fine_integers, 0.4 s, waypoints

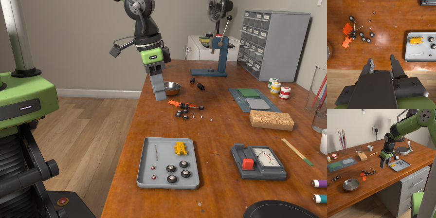R 354 370 98, 12 18 -98, 82 -57 0, 49. Camera 800 -46 319, -66 64 -41, 69 72 2
35380,36991,9828,-26773,-14086,-2974,4904

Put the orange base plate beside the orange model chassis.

33389,49168,8994,-22330,-18685,-3568,4903
